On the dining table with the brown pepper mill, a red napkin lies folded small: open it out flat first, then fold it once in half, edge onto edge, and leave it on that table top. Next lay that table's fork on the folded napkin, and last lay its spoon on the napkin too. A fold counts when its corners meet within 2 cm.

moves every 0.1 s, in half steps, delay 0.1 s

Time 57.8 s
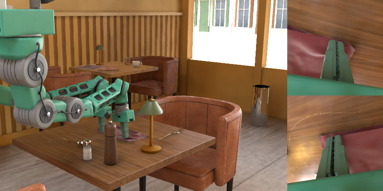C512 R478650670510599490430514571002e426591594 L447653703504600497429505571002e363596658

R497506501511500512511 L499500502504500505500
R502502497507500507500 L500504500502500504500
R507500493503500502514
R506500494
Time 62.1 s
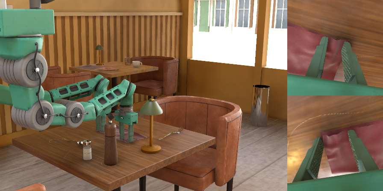C512 R479650668500600500430500571050e427593590 L445650705500600500429500570028e363595658

R503436488500500500480 L494436498
R501444484 L490444496
R498460485 L490460496
R498478492 L494480498
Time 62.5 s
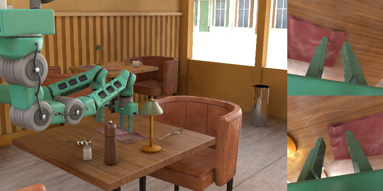C512 R479638666500600500430500571040e427590589 L443639704500600500429500571028e362592658

hold
L500500500
hold
hold
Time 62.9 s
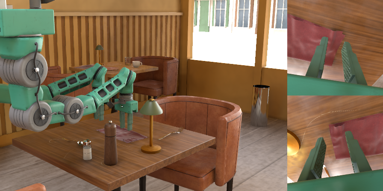C512 R479636665500600500430500571036e427589588 L443637704500600500429500570028e362592658

hold
hold
R502500497 B500501500
R504500493 B500502502
R507500488500502500500 B501503504
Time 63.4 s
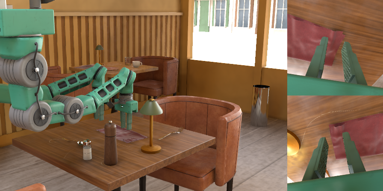C512 R479636665500600500430500571030e427589588 L443637704500600500429500570028e362592658

R511500483500504500500 B501504507
R517500477500504500500 B501505509
R521500471500504500500 B500507510
R525502466500504500500 B500508512
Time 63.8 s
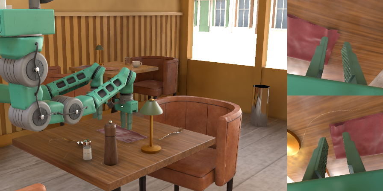C512 R479636665500600500430500571030e426590589 L440637707500600500428500569028e360592660

R526502462500506500500 B500510514
R529500457500508500500 B500511516
R533498452500508500500 B501512518
R536500447498508499500 B501513519
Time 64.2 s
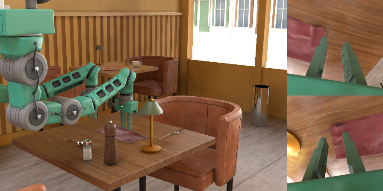C512 R479636665500600500430500572030e424591590 L432637713500600500425500566028e354592662

R539500444498508499500e503510475 B501513520
R540502440499508502500e505510474 B501514522
R542500437500508500500e504508472 B502515523
R543498434500510500500e503506471 B502516523
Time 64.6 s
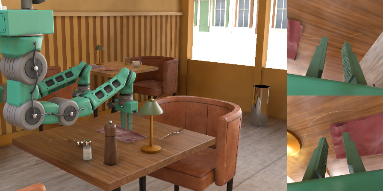C512 R479636665500600500430500572030e421592593 L420637722500600500421500562028e346592666

R543500434500510500500e503508471 B502516523
R544502432500510500500e502508473 B502516524
R543502428499510499500e501506472 B503516525
R542500429497510500500e501506473 B503516524
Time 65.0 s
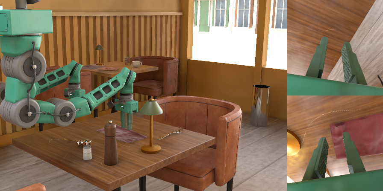C512 R479636665500600500430500572030e417594596 L407637731500600500417500556028e336592671

R543498433500508500500e502504475 B503516524
R543500432500508500500e502506473 B503516524
R538500433500510500500e501506475 B503515523
R535502435500510500500e501506477 B503514522
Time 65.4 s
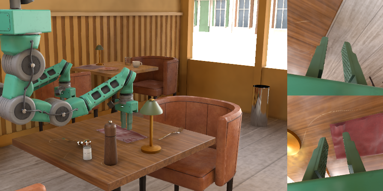C512 R479636665500600500430500571030e413595601 L392637740500600500413500550028e326592675

R536500438499508499500e500504479 B503514521
R536500440497508500500e501502480 B503513520
R530500446500508500500e502502483 B502512518
R527500450500508500500e500504484 B502511516
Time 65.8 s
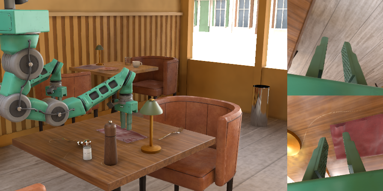C512 R479636665500600500430500571030e409596605 L379637747500600500410500544028e317592677

R526500452500506500500e502504486 B502510515
R522500460500504500500e501502489 B502509514
R520500467500504500500e500502490 B502508512
R516500471499504498500e501502492 B501507510
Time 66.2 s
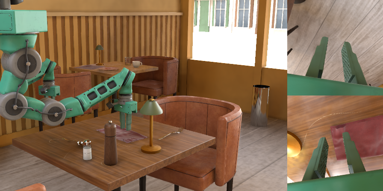C512 R478636664500600500430500571030e406597608 L369637751500600500408500540028e311592679

R512500476e501504494 Le499494498 B501505508
R509498481500502500500 B501504506
R508498490
hold
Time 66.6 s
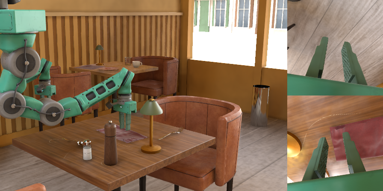C512 R478636664500600500430500571030e404597610 L363637753500600500407500537028e307591680

hold
hold
hold
R501498502
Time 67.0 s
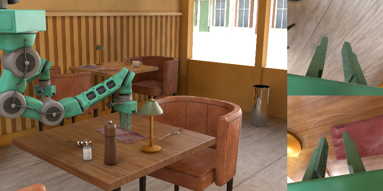C512 R478636664500600500430500571030e404597610 L363637754500600500407500537028e307591680

R511490505
R524482510
R548474520
R567472529
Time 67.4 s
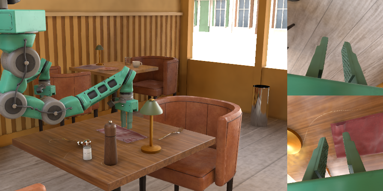C512 R480634665500600500430500571030e407596611 L363637754500600500407500537028e307591680

R582478538500498500500
R590488542
R592496541
R592500541
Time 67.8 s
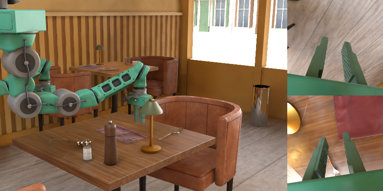C512 R497630672499600499429500571030e421588621 L363637754500600500407500537028e307591680

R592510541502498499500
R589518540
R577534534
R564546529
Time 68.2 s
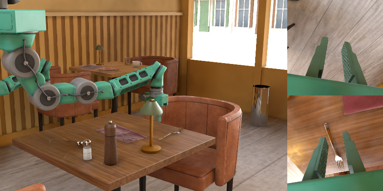C512 R516632681498600499429499570030e438578630 L363637754500600500407500537028e307591680

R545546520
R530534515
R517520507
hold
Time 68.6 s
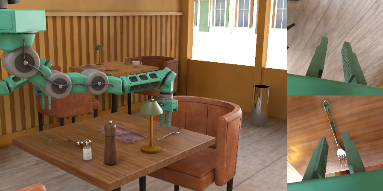C512 R526640685499600500429499570030e447570635 L363637754500600500407500537028e307591680

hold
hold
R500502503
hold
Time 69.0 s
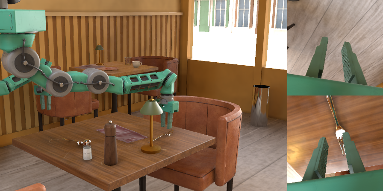C512 R527641685500600500428500570030e448570635 L363637754500600500407500537028e307591680

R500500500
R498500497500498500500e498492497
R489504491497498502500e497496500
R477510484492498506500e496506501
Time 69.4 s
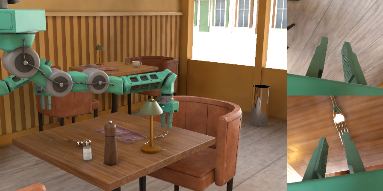C512 R527641686500600500428500570030e447570635 L363637754500600500407500537028e307591680

R459518473486496512500
R449518465484494516500
R452526466484494516500
R462530473486494512500
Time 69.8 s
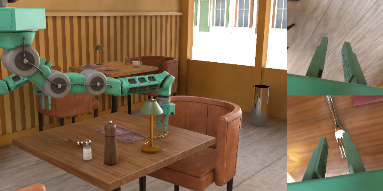C512 R519644680493599492426500567030e445572635 L363637754500600500407500537028e307590680

R478530486493496507500
R491528494
R499520498498500501500
R500512500500500500488
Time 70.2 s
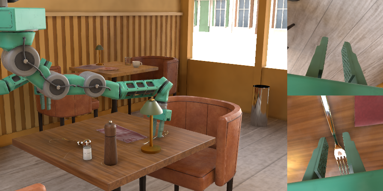C512 R514650677487598485424500565030e444574634 L363637754500600500407500537028e307590680

R501506502500500500500
R499506498500500500470
R500502500
R500504500
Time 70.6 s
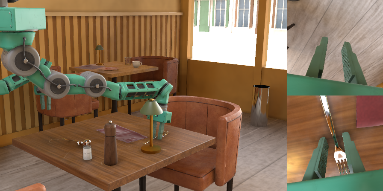C512 R514652677487598485424500565028e444574635 L363637754500600500407500537028e307590680

R500504500
hold
hold
hold
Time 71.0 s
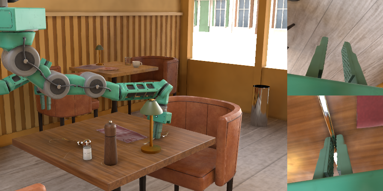C512 R514652676487598485424500565008e444574635 L363637754500600500407500537028e307590680

R500498500
R500490500
R500468500
R500450500e494496495
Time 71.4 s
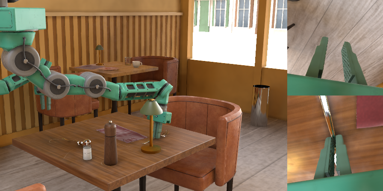C512 R514652676487598485424500565006e444574635 L363637754500600500407500537028e307590680

R500450500e495500496
R499462498e499500498
R500478500
R500492500
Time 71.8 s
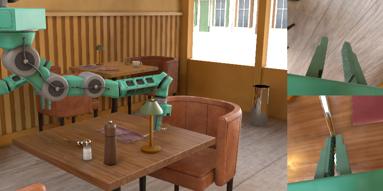C512 R514642676487598485424500565006e443574634 L363637754500600500407500537028e307590680

hold
hold
R492490506500490500500
R479480512502478499500
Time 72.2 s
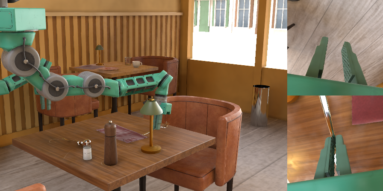C512 R514641676487598485424500565006e443574634 L363637754500600500407500537028e307590680

R464474522504462499500
R449476528504448499500
R441480534504438499500
R438490536503434500500
